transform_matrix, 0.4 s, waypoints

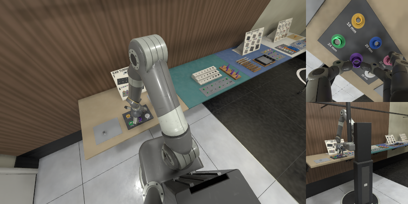R 435 143 48, 1 -1 -100, 83 -56 2, 18, tips 0 -23 158, 30 98 175, 0 19 161, -30 96 176. Base. Camera 9 137 871, 55 -16 -82, -28 -96 0
matrix: 0.560 0.828 0.010 0.435 0.828 -0.560 -0.013 0.143 -0.005 0.015 -1.000 0.048; gripper: 0.018; thumb: 0.000 -0.023 0.158; index: 0.030 0.098 0.175; middle: 0.000 0.019 0.161; ring: -0.030 0.096 0.176
base: 0.000 0.000 0.000

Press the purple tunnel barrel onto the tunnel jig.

matrix: 0.556 0.831 0.012 0.435 0.831 -0.556 -0.012 0.143 -0.003 0.017 -1.000 0.044; gripper: 0.004; thumb: 0.000 -0.017 0.155; middle: 0.000 0.011 0.157
base: 0.000 0.000 0.001
